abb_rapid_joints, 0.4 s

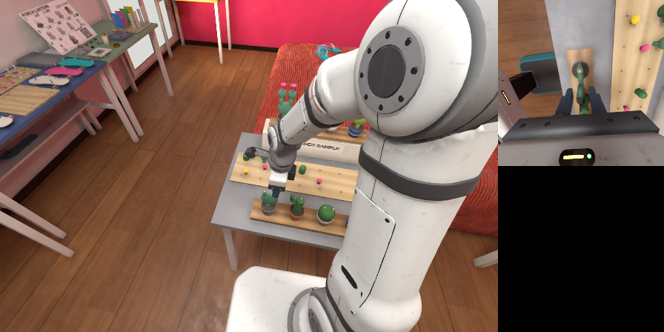R joints -23 13 133 0 34 116, 398 139 167, 0 0 -100, 100 -5 0, 30. Torso joints 505. Base. Camera -1 162 752, 63 10 -77, 16 -99 0
MoveAbsJ [-22.5,13.0,133.0,-0.4,34.0,115.6], vmax, fine, tool0;
g_MoveTo 30.3;
Set_torso [505.0];
Set_base [0.0,0.0,0.0];

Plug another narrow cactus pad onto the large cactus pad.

MoveAbsJ [-22.5,10.7,132.1,-0.4,37.2,115.6], vmax, fine, tool0;
g_MoveTo 30.6;
Set_base [0.1,0.0,0.0];
